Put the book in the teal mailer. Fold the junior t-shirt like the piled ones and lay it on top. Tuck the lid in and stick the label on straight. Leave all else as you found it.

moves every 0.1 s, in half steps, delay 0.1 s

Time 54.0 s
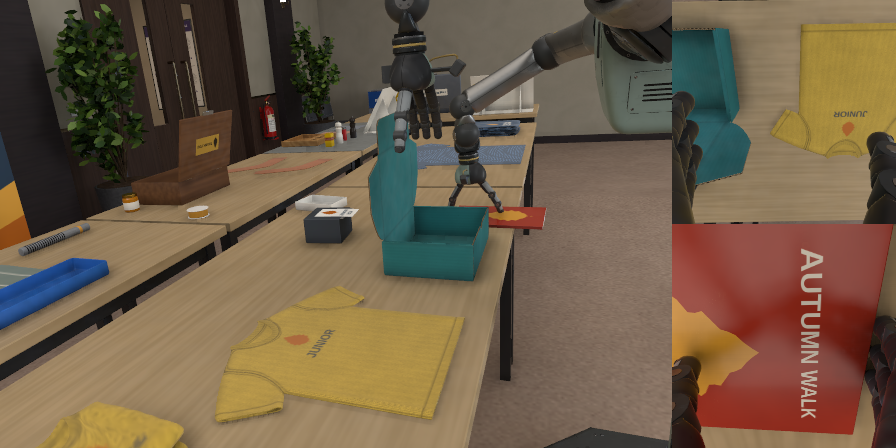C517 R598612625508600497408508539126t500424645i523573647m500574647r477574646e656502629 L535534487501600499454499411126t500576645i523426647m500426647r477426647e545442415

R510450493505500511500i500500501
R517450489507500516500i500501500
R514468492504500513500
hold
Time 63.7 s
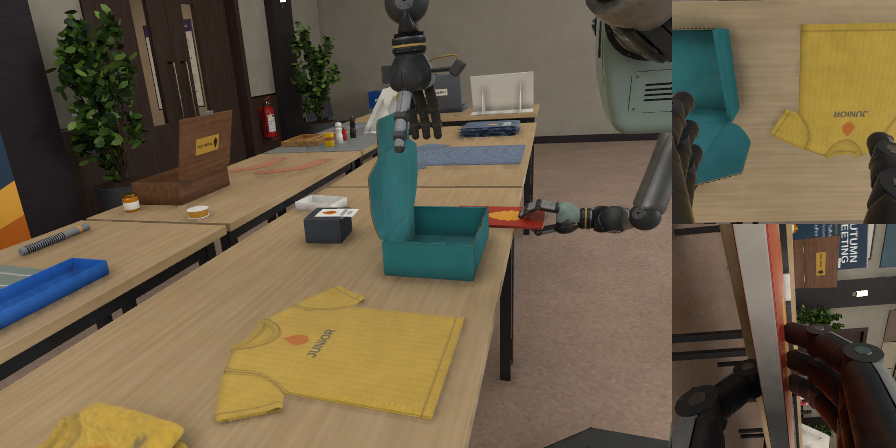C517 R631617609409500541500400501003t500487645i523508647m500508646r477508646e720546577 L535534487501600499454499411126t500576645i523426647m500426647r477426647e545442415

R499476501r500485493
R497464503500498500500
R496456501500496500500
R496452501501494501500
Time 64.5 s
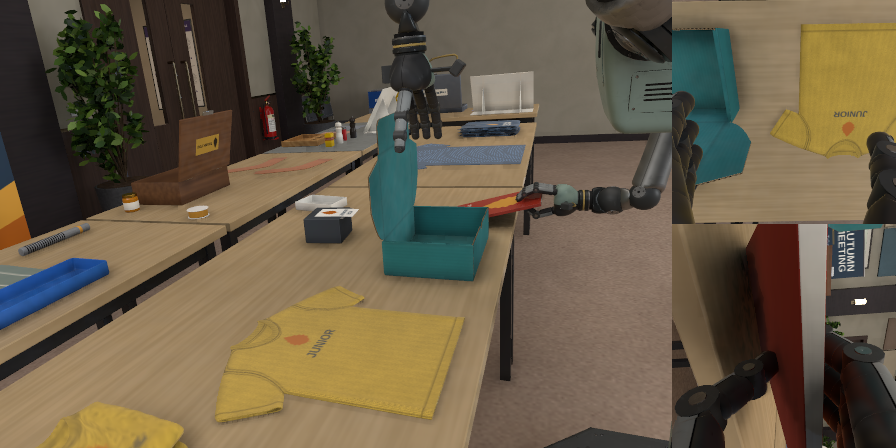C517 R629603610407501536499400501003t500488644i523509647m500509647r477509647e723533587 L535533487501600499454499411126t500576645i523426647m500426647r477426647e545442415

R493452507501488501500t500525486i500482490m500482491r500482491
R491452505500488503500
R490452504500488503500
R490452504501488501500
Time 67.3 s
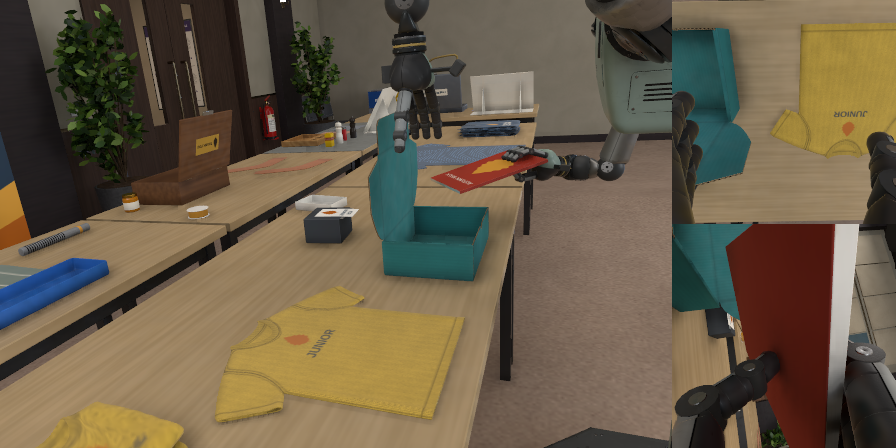C517 R620575608405480476519402505003t500489643i523509647m500509647r477509647e713519607 L535533487501600499454499411126t500576645i523426647m500426647r477426647e545442415

R490494484500476503500
R490494484501478501500
R490494484500478500500
R490492484499478501500
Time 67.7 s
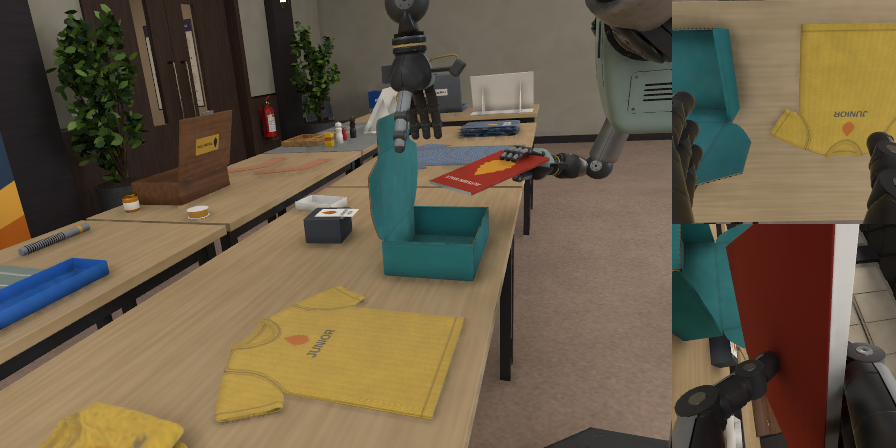C517 R618575605411479460519402509003t500489643i523509647m500509647r477509647e710520609 L535533487501600499454499411126t500576645i523426647m500426647r477426647e545442415

R490492484500478503500
R490492484501476501500t500522490
R490494484500476500500
R488494481500478500500
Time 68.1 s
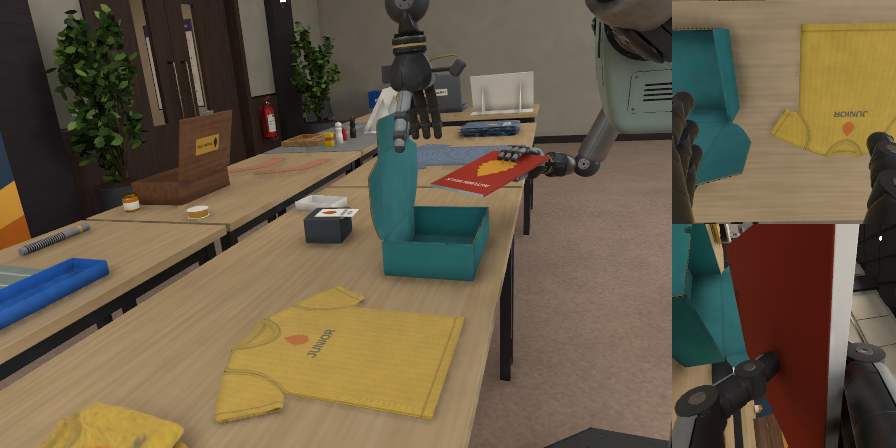C517 R616574602419480445517402511003t500489643i523509647m500509647r477509647e707520611 L535533487501600499454499411126t500576645i523426647m500426647r477426647e545442415

R475490474503478500500
R464486468504478499500
R458484468506478497500
R458484468507480496500
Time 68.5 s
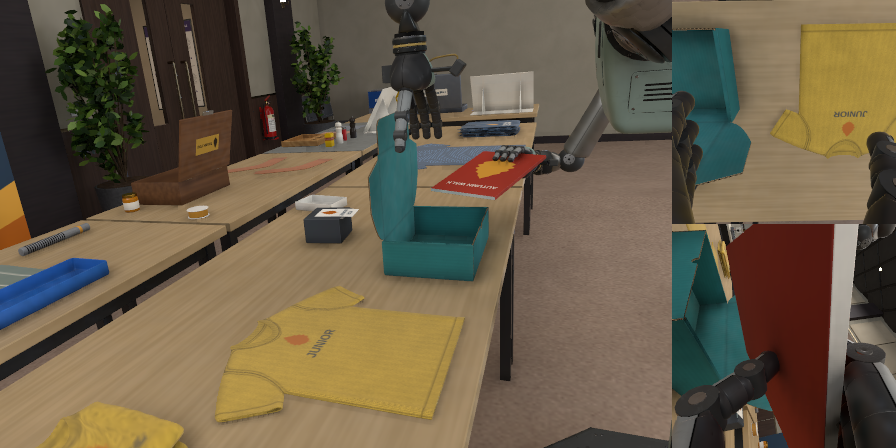C517 R611572597429481432514402513003t500489644i523509647m500509647r477509647e701518615 L535533487500600499454499411126t500576645i523426647m500426647r477426647e545442415

R460482467507480496500
R462482464506480494500t500521491r500480489
R462482464506478494500
R462482464507478496500
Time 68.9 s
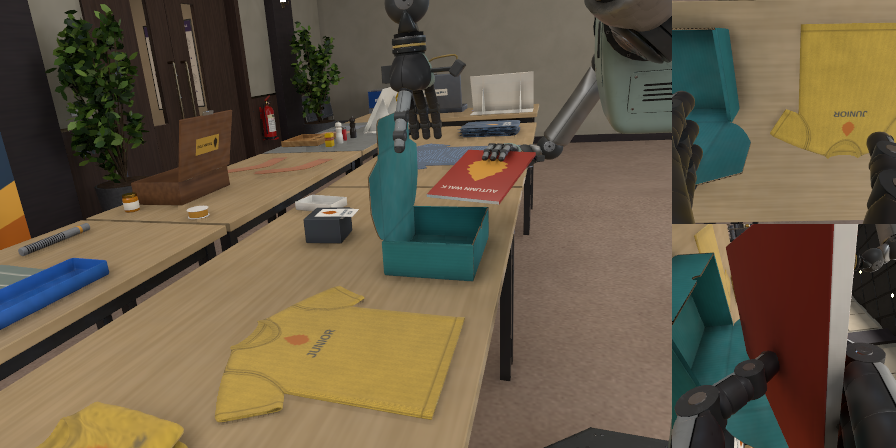C517 R602570590440487421508401510003t500488644i523509647m500509647r477509647e694511621 L535534487501600499454499411126t500576645i523426647m500426647r477426647e545442415

R462484467507480496500
R460484467509480495500
R460486467509482495500
R458486465509484495500
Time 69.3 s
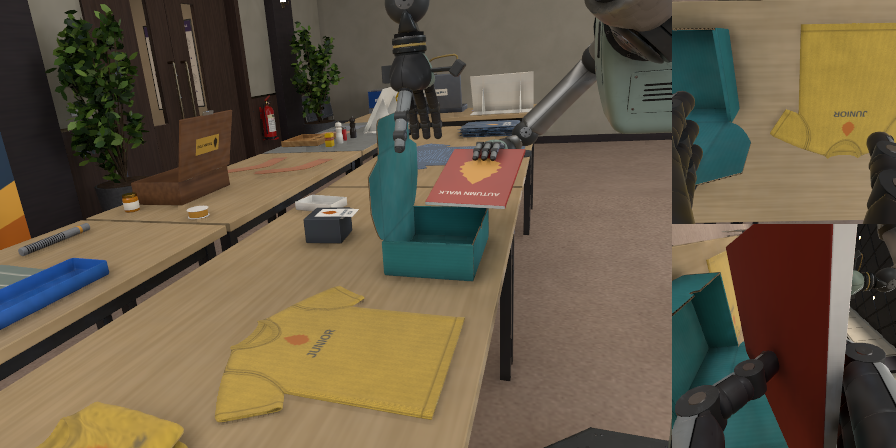C517 R594567583453494412503400505003t500488644i523509647m500509647r477509647e688510623 L535533487500600499454499411126t500576645i523426647m500426647r477426647e545442415

R457484464511490495500
R453480465514496495500
R450480465514498495500
R448480466514498495500
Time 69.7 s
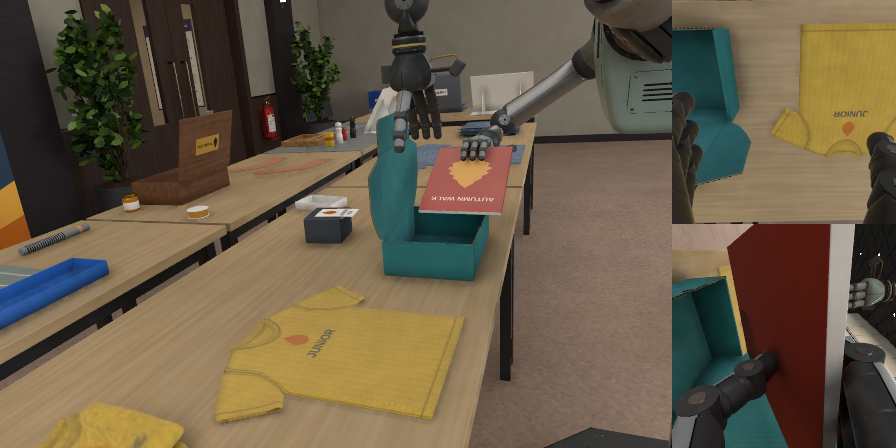C517 R584565575459504409499400496003t500488644i523509647m500509647r477509647e682512625 L535534487501600499454499411126t500576645i523426647m500426647r477426647e545442415

R448482466514498495500
R448486466514498495500
R447484465514498495500
R451484467514500495500
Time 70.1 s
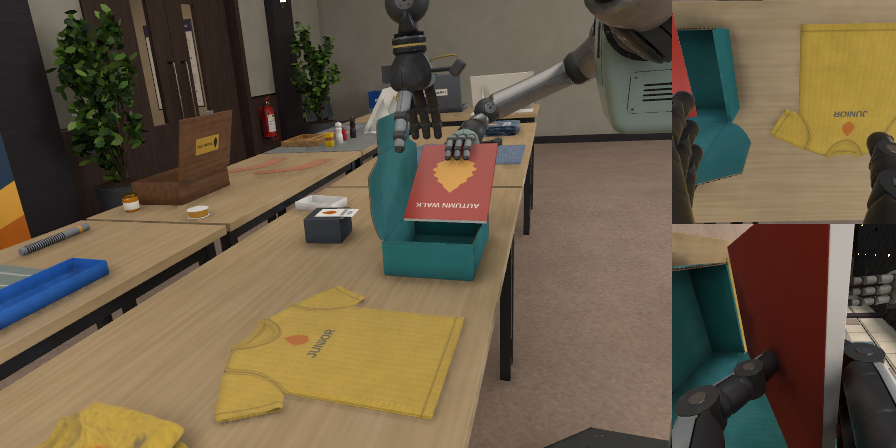C517 R572562569462516409494401485003t500488644i523509647m500509647r477509647e675515625 L535533487501600499454499411126t500576645i523426647m500426647r477426647e545442415

R462486472511500495500i500479488r500480488
R476490481507500496500
R489492488
hold
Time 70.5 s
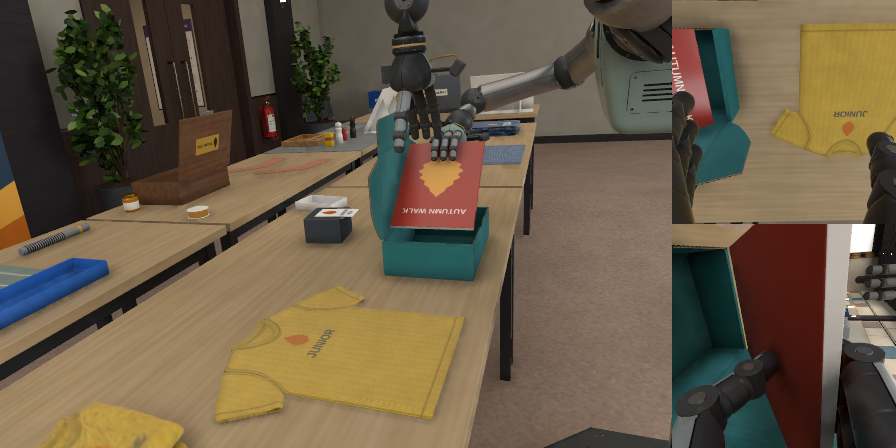C517 R563560563463526411490403476003t500488644i523508647m500508647r477508647e667517626 L535534487501600499454499411126t500576645i523426647m500426647r477426647e545442415

hold
hold
R499504493501500499500
R496512490506500497500
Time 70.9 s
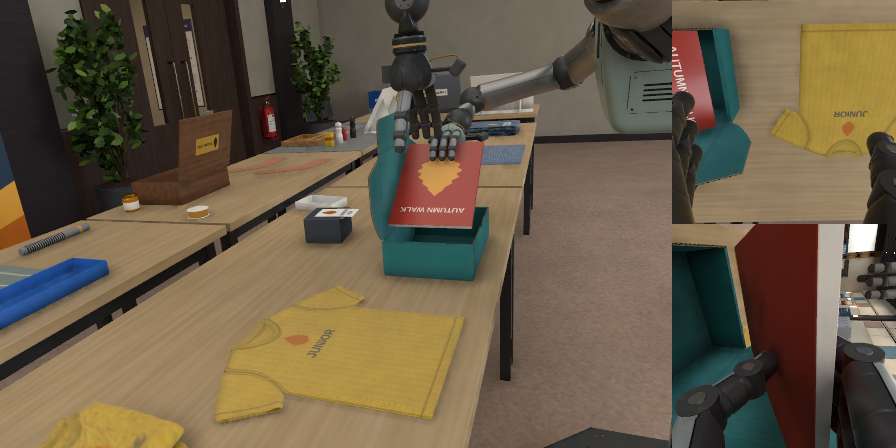C517 R563560563463527411489404475003t500487644i523508647m500508647r477508646e667518626 L535533487501600499454499411126t500576645i523426647m500426647r477426647e545442415

R493522487510500496500
R493528484510500496500
R495534483509500497500
R497536486
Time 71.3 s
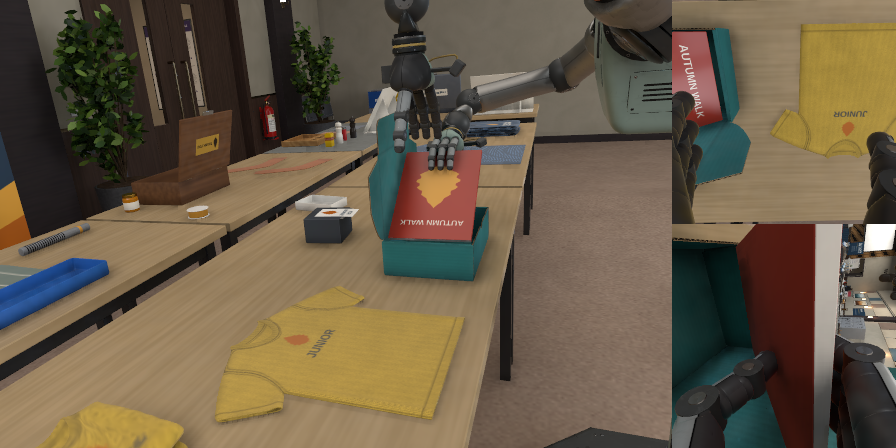C517 R561566560464534413486406469003t500487644i523508647m500508647r477508646e664519625 L535534487501600499454499411126t500576645i523426647m500426647r477426647e545442415

R497540489504500499500
R500540492
R500538492501500499500
R500536494
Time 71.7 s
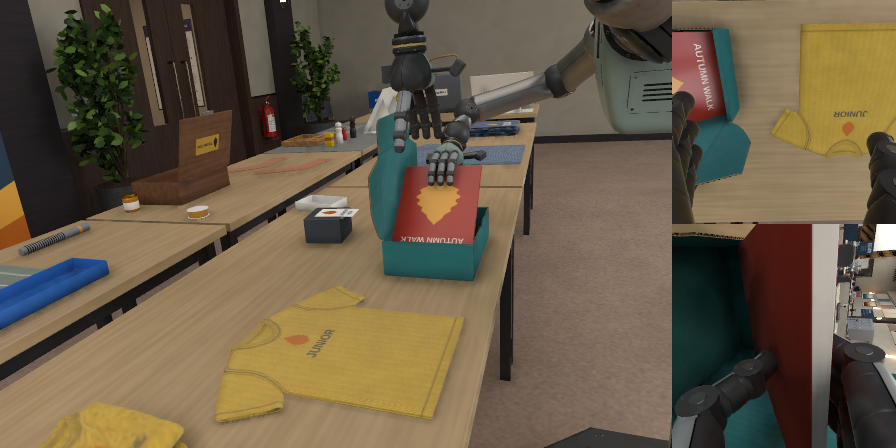C517 R561575558465537414485407466003t500487644i523508647m500508647r477508646e661523624 L535533487501600499454499411126t500576645i523426647m500426647r477426647e545442415

R502530493
R501522496
R501508496
hold
